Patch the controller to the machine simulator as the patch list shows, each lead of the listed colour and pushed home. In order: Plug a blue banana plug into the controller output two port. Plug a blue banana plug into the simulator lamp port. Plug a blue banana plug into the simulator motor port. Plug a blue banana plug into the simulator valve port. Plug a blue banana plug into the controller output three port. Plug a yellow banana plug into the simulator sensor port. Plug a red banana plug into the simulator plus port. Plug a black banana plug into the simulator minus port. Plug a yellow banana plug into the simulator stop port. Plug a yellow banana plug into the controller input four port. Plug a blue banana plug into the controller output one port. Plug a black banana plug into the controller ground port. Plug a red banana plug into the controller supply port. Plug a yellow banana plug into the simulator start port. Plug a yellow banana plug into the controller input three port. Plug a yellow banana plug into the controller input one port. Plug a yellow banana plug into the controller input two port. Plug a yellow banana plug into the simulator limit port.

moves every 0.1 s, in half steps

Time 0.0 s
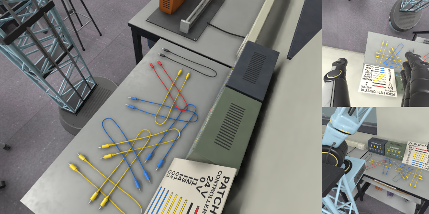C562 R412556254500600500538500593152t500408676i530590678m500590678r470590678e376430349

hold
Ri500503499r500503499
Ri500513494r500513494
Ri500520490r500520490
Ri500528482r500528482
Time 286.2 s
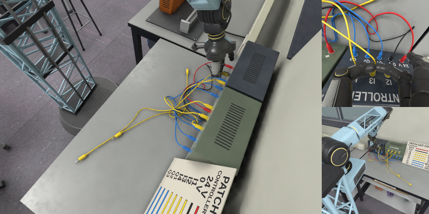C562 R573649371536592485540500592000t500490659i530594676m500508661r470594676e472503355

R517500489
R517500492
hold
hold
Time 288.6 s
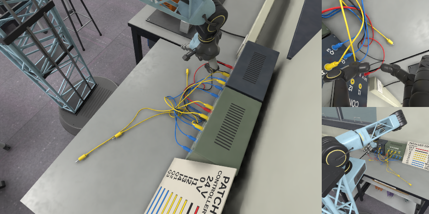C562 R554648382519596521446493584025t500475658i530623659m500523660r470624657e451516331

R463542521499444508500e497564492
R465546523499442508500
R467550523499442508500
R469554519496442508500
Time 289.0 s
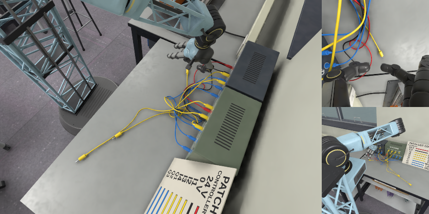C562 R546658387503597525415489552025t500475658i530623659m500523660r470624657e452529331

R475556517495444507500e528548526
R483554514495450507500e527550527
R489546509495456507500e519554523
R495534504495466504500
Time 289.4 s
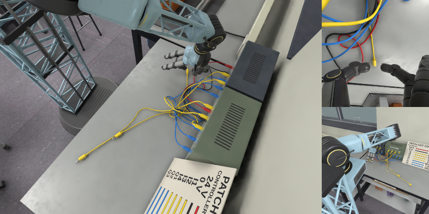C562 R542669389490597521403486518025t500475658i530623659m500523660r470624657e457541337

R498524501497478502500
hold
hold
R500500500499500498500
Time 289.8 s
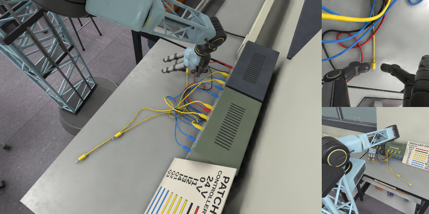C562 R542671389488597519402486512025t500475658i530623659m500523660r470624657e459543339

hold
hold
hold
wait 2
R500502500t500503500m500496500
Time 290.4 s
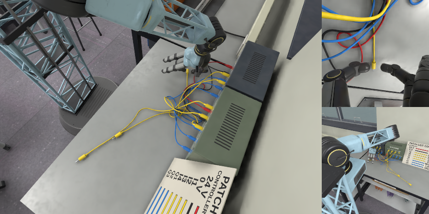C562 R543671389489598519402486512025t500475658i530623659m500523660r470624657e459543339

R499506498t500501500m500498499
R497510500t500505498i500499501m500491496r500498502
R498512501t500502500i500502498m500498500r500500499
R500512500t500501499i500502498m500497499r500499500
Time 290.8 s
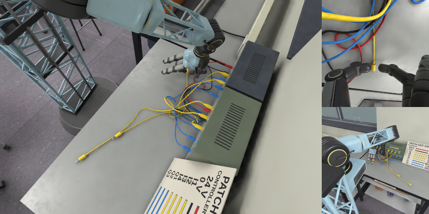C562 R542674389488598519402486512016t500478657i530622659m500518659r470623659e459544339

R500510500t500499501m500502502r500501499
R500510500m500501501
R500510500t500504498i500500499m500493497r500502498
R500512500t500502501i500503497m500500501r500504497
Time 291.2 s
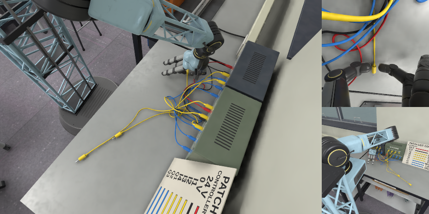C562 R542676389488598519402486512014t500479657i530620661m500516658r470621660e460546340

R500512500i500505496m500502501r500504496
R498510501t500500501i500505496m500504502r500504496
R498510501i500504496
R498512501i500501499
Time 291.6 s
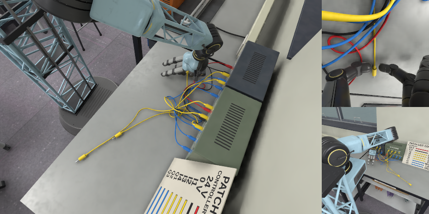C562 R542679389488598519402486512016t500479658i530623658m500518660r470625657e460547341

R500512500i500501499
Ri500503497
R498498501i500503497
hold
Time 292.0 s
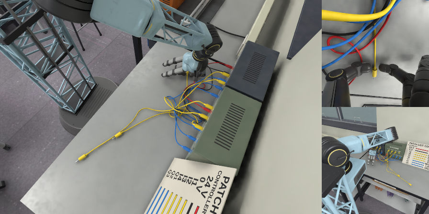C562 R542679389489598518402487512015t500480657i530623659m500518660r470625657e460547341

Rt500499501
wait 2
Rt500500501
Rt500503500i500502498m500497500
R500500500501500502500t500505500m500495500
hold
Rt500504500i500503497m500495500
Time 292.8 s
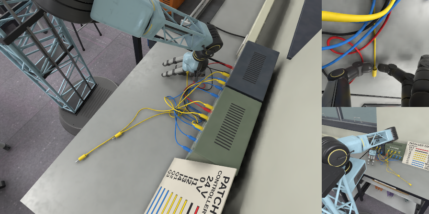C562 R542679389488597519402486512008t500483658i530621660m500515660r470625657e460548341

Rt500504500m500495500
Rm500495500
Rt500504500m500495500
Rt500504500m500495500
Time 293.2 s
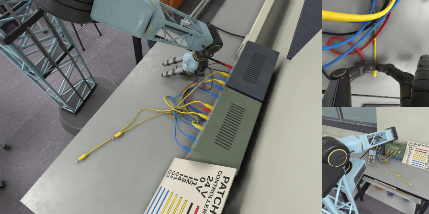C562 R542679389488597519402486512000t500486658i530621660m500509660r470625657e460548341

Rt500504500m500495500
Rt500504500m500495500
Rt500505499m500495499
Rt500505497i500502498m500491495r500498502
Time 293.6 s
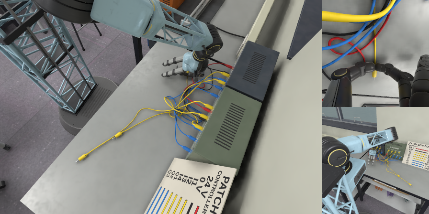C562 R542679389488597519402486512000t500488659i530621660m500508662r470625657e460548341

R500498500t500511492i500499501m500483488r500494505
R500490500t500516489i500495504m500476482r500493506
R500480500t500515489i500493505r500492506
R500470500i500492506r500492506
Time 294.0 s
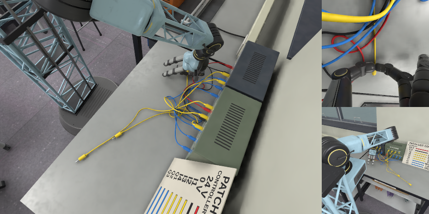C562 R542677389488597519402486512000t500489659i530616664m500507661r470618662e460546340

R500472500i500492506r500492506
R500484500i500492505r500492505
Ri500494504r500492505
Ri500498501r500492505
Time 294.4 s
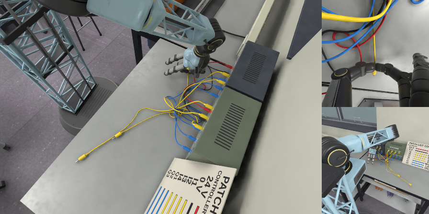C562 R542673389488597519402486512000t500489659i530606671m500507661r470608669e460543339

Ri500496502r500492505
Rr500492505
Ri500496502r500492504
Ri500496502
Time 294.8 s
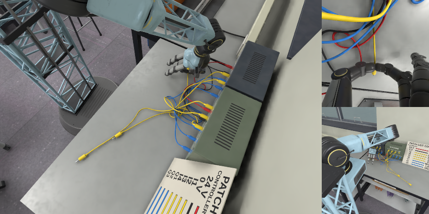C562 R542673389488597519402486512000t500489659i530603673m500507661r470599674e460543340

Ri500496502
R500498500500502500500i500496502r500497501
R506488501500510500500i500496501
R512476503502522499500i500497501
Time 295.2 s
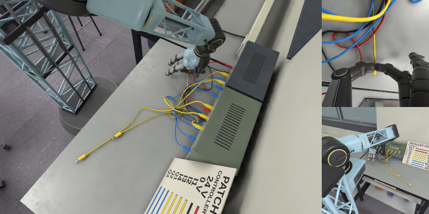C562 R542673390488597519402486513000t500489659i530599675m500507661r470595676e460542339

R519462508502534496500i500497501e489478486
R526452510503544495500i500498501e486474483
R529446510503552495500e486464483
R531446514503556495500e490454487
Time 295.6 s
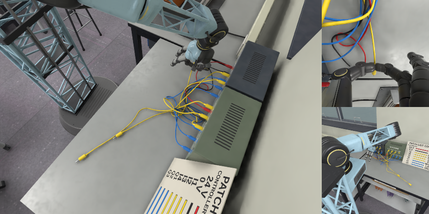C562 R548662392499597523412488545000t500489659i530595676m500507661r470594676e457536336

R533448512504556492500
R531452514504556492500
R531456514502556493500
R531462514501554494500e512438516
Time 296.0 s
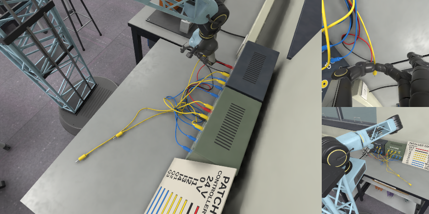C562 R556652394514596522438491578000t500489659i530595676m500507661r470594676e458523336

R530472515499552493500e517444522
R528478513499550493500e524446530
R527484512499548493500e538432551
R526490510498546494500e552414579
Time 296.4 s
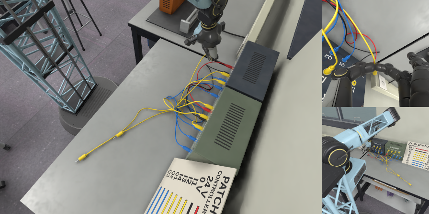C562 R562647397526596514472494596000t500489659i530595676m500507661r470594676e464510344

R527492509496546495500e553424586
R531494506496546495500e547450578
R529498505496544495500
R534504501496548495500
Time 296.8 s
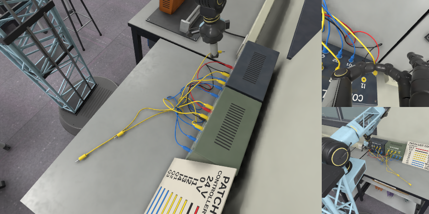C562 R568646398532595503502496600000t500489659i530595676m500507661r470594676e474498361

R538512500493552495500
R540518496493550495500
R537522491495544497500
R528520488496534498500
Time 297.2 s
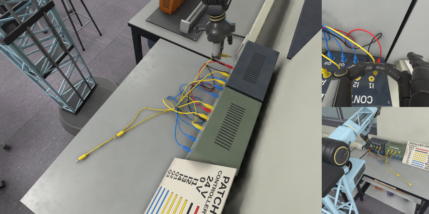C562 R577650397533593487542498591000t500489659i530595676m500507661r470594676e482500375

R521516491496524498500
R512510496496514498500
R503502498497506500500
hold
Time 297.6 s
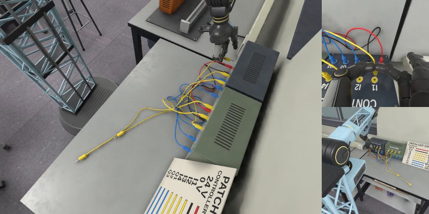C562 R581652395532593481553500585000t500489659i530595676m500507661r470594676e485503379

hold
hold
hold
R500500500
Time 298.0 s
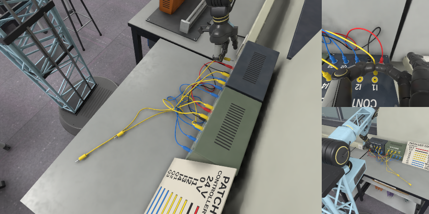C562 R580652395532593481553500585000t500489659i530595676m500507661r470594676e485503379

hold
hold
hold
hold
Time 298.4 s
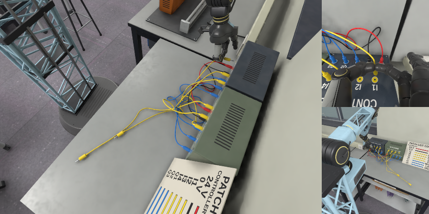C562 R580652395532593481553500585000t500489659i530595676m500507661r470594676e485503379

R502494496
R504488492
R502490493
R500496497
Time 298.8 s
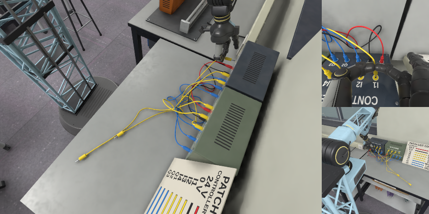C562 R581650394532593481552500585000t500489659i530595676m500507661r470594676e485502379

hold
hold
hold
hold
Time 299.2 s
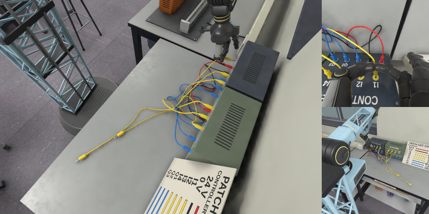C562 R581650394532593481553500585000t500489659i530595676m500507661r470594676e485502379

hold
hold
hold
R502498499
